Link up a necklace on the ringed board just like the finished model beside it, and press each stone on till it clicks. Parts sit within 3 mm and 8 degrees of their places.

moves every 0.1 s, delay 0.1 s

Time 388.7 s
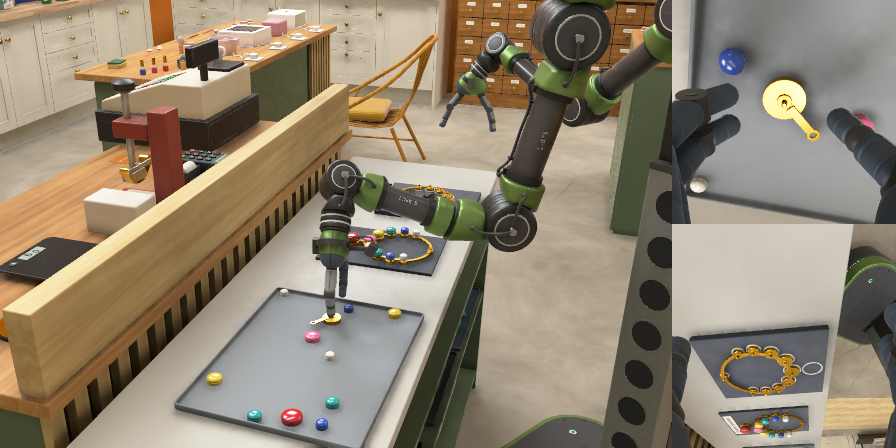C524 R597652778492597475595500468126t500425646i512574647m488574647e660620714 L499682570500600500490500400053t500535646i512465647m488466647e585645587

L498500498500490500500t500498500i500502500m500502500
L499500499t500496499i500503499m500503499
L500500499500497500500t500487498i500510499m500510499
Lt500499500i500501500m500501500
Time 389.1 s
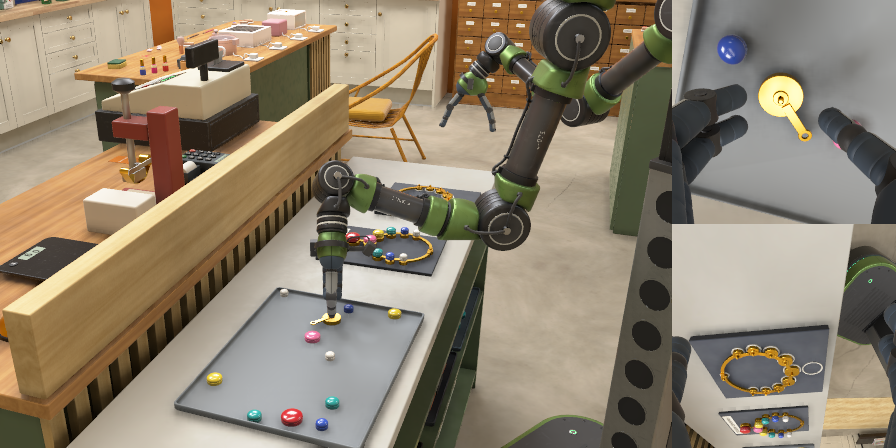C524 R597652778492597475595500468126t500425646i512574647m488574647e660620714 L499682569500600500499500400042t500529645i512470646m488470646e583645587

Lt500492498i500507499m500507499
Lt500506501i500498501m500497501
hold
Li500497501
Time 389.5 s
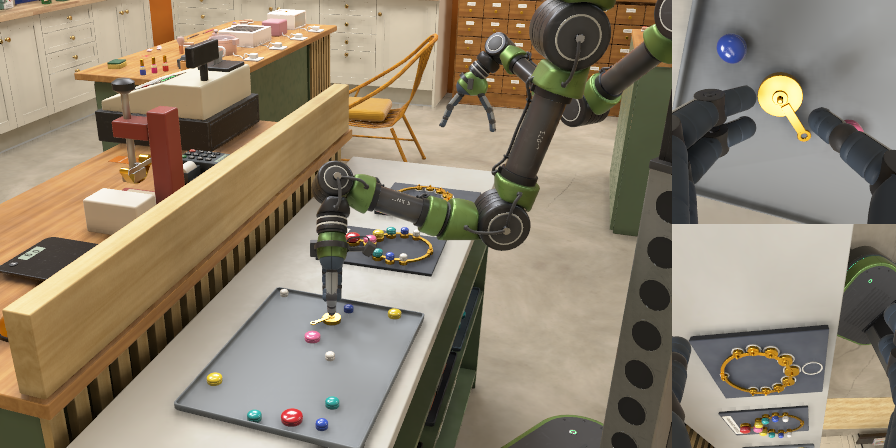C524 R597652778492597475595500468126t500425646i512574647m488574647e660620714 L499682569500600500500500400039t500528645i512472646m488472646e583645587

hold
hold
hold
L501500499
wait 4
L500501500
L500503501
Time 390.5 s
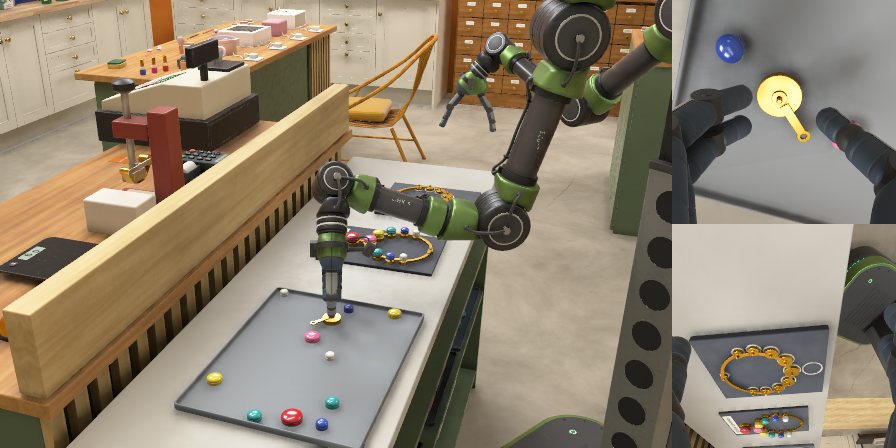C524 R597652778492597475595500468126t500425646i512574647m488574647e660620714 L498682569500600500500500400043t500531645i512471647m488470647e583645587

L500505502
L501506502
L501507501
L501507500
